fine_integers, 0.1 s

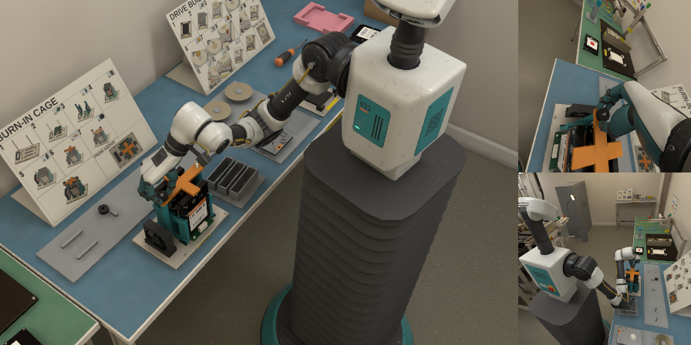R 422 -332 1055, 0 -1 -100, 96 -26 0, 21, tips 7 27 124, 26 59 125, 5 67 126, -10 43 56, -22 42 51. Base. Camera 893 483 2154, -47 -48 -74, -72 70 1
42209,-33179,105495,24949,19039,-91,2086,660,2738,12396,2591,5948,12450,523,6699,12559,-994,4298,5560,-2170,4190,5077,0,0,0

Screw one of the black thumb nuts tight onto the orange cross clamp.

42091,-33544,105420,23661,20639,-71,3484,760,1838,12296,2691,7048,12450,523,7799,12559,-994,4198,5760,-2170,4090,5177,-10,-1,0
